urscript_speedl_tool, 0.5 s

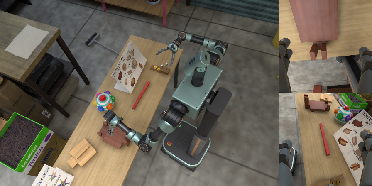R 46 1496 1086, -67 46 -58, -73 -27 62, 126, tips 0 -75 146, 12 74 147, -12 74 147. L -362 1615 543, 0 100 0, 58 0 82, 126, tips 0 75 145, 12 -74 147, -12 -74 147. Base. Camera 1845, -10 88 46, 99 11 0

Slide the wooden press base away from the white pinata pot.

speedl(in_tool([0.002, 0.000, 0.002, 0.00, 0.00, 0.00]), a=5) # right
rq_move(0) # right
set_thumb([0.000, 0.000, 0.000]) # right
set_index([0.000, 0.000, 0.000]) # right
set_middle([0.000, 0.000, 0.000]) # right
speedl(in_tool([-0.028, -0.009, 0.022, 0.00, 0.00, 0.88]), a=5) # left
rq_move(13) # left
set_thumb([0.000, -0.012, 0.001]) # left
set_index([0.000, 0.012, 0.000]) # left
set_middle([0.000, 0.012, 0.000]) # left
set_base([0.000, 0.001, 0.001])
